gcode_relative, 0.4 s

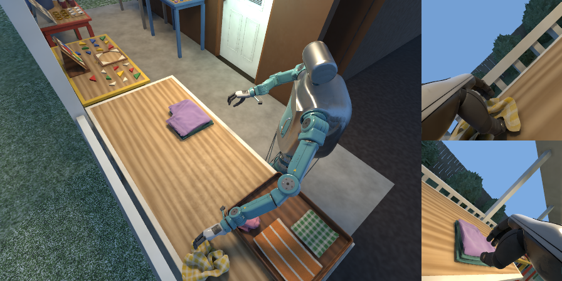R 477 -112 987, 51 14 -85, 82 23 53, 26, tips 15 26 124, 21 67 126, 4 67 125. L 489 753 835, 39 38 -84, -61 -58 -54, 60, tips 15 -9 124, 21 -84 125, 4 -84 125. Base. Camera 427 1039 1970, 10 -63 -77, -98 -20 4

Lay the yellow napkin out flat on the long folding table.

T1 G91 G1 X0.0 Y0.0 Z0.0 A0.0 B0.0 C0.0 S25.4
T2 G91 G1 X2.6 Y0.3 Z0.2 A0.0 B0.0 C0.0 S60.3
